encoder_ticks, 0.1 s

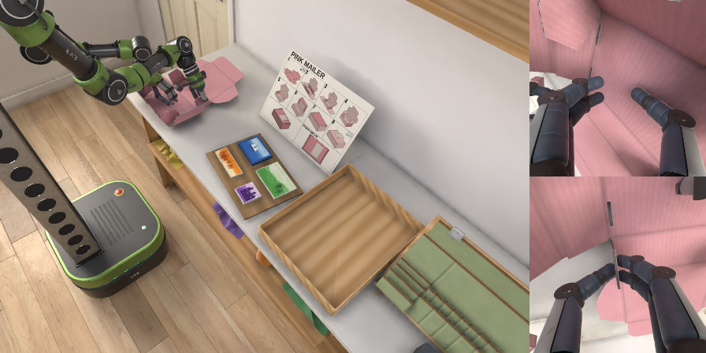R joints -20 17 69 -35 -92 -66, 573 -106 61, 16 10 -98, 1 99 10, 0, tips 0 -10 144, 12 5 146, -12 5 146. L joints -21 3 81 1 -83 -50, 478 -12 34, 21 -62 -76, -24 72 -66, 35, tips 0 26 145, 12 -26 146, -12 -25 147. Torso joints 731. Base. Camera 9 -1153 1089, 40 45 -80, 77 -63 4
1825,2245,2834,1654,1003,1302,0,0,-10,144,12,5,146,-12,5,146,1804,2083,2971,2055,1099,1481,35,0,26,145,12,-26,146,-12,-25,147,731,0,0,2048

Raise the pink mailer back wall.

1792,2145,2963,1625,1016,1354,0,0,3,138,12,-4,141,-12,-6,141,1805,2084,2952,2056,1116,1480,63,0,55,147,12,-26,146,-12,-26,147,730,0,0,2048
